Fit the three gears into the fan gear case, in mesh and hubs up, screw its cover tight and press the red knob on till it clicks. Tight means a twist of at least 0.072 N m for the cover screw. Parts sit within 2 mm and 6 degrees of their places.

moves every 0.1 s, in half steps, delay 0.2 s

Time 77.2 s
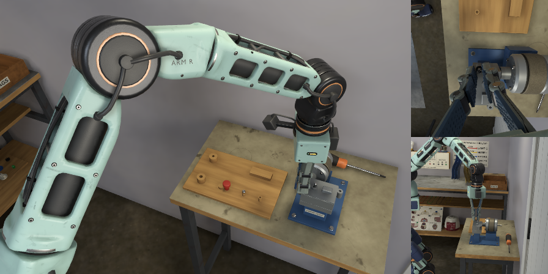C545 R541664370500600499513501599013e468555342

R500500500500510500487
R500500500501550499500
R500500500503594500500e485510527
R500500500501614501500
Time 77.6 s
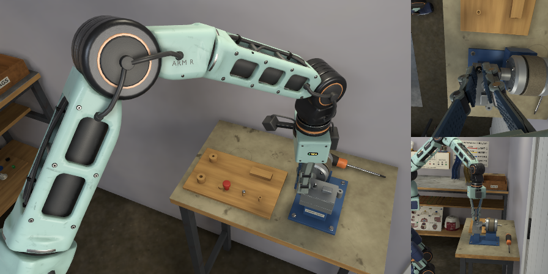C545 R541664370500600499514501599010e468555342

R500500500501620501500
R500500500500618500500
R500500500500618500500e480522534
R499500499501618499500
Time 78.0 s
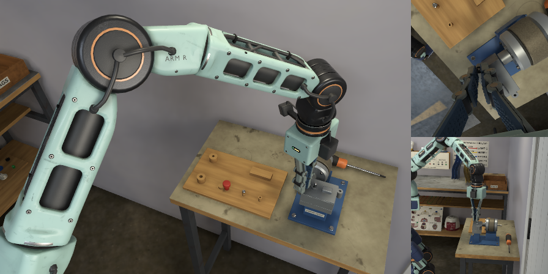C545 R541664370500600500580500560007e465558347

R499502499501618499500
R499502499501618501500e486526531
R499502499501618501500
R499502499500618500500
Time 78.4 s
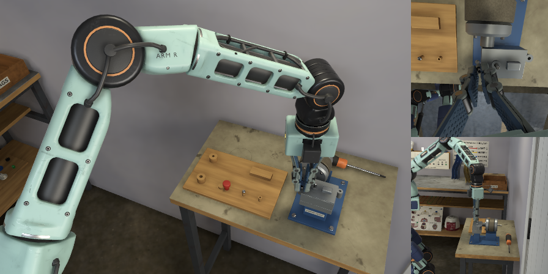C545 R541664370501600500597499475007e461562354

R499502499501618499500e487528530
R499502499501618499500
R499502499500604500514
R500502497500520500505e500508506
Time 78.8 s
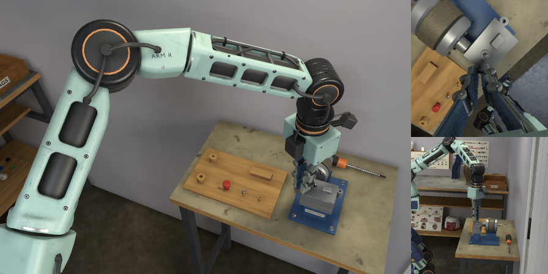C545 R541664371500600500542500409007e458568360

R500502497499430501500
R500502500499388501500
R501498501497380500500e511472475
R500498500499380499500
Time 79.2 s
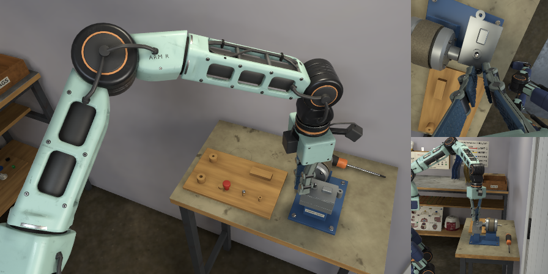C545 R541664370500600499524499403012e458569361

R500500500500382500500e511476475
R500500500499382501500
R500500503497382500500
R501498501499382499500
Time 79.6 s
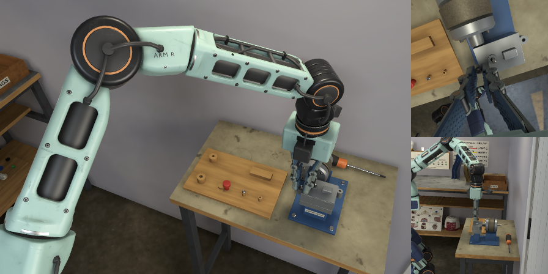C545 R541664370500600500591500460012e460563355

R501498499499382499500e514482472
R500500500497382500500
R499500501497384500500
R500498500500382500500e515484470
